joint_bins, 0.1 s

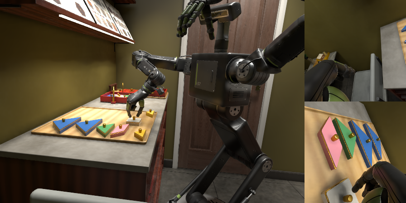R joints 98 31 -110 126 51 -91 95, 424 -120 912, -1 -26 -97, 100 0 -1, 13, tips 15 27 124, 15 66 126, 6 43 75, -10 40 66, -21 39 60. L joints 7 130 38 113 122 -78 43, 343 255 1275, 0 0 -100, -100 0 0, 96, tips 15 12 123, 21 -106 124, 4 -106 125, -13 -107 122, -28 -104 102. Torso joints 402. Base. Camera 705 789 1196, -38 -90 -22, -93 38 4

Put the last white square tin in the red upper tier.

127 128 127 128 126 128 129 36 128 128 128 128 128 128 128 128 128 128 128 128 128 128 128 128 128 128 128 128 128 128 255 128 128 128 128 128 128 128 128 128 128 128 128 128 128 128 128 128 128 128
